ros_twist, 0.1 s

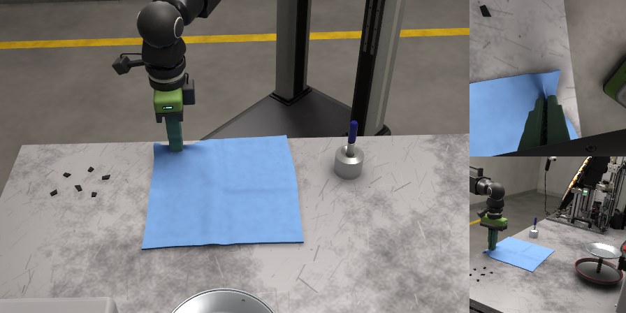R 718 294 32, 0 0 -100, -66 -75 0, 3. Camera 1201 975 756, -50 -54 -68, -71 71 -4

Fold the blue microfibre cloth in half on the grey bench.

twist: {linear: {x: 0.003, y: 0.006, z: 0.004}, angular: {x: 0.16, y: -0.36, z: 0.00}}
gripper: {position: 0.000}
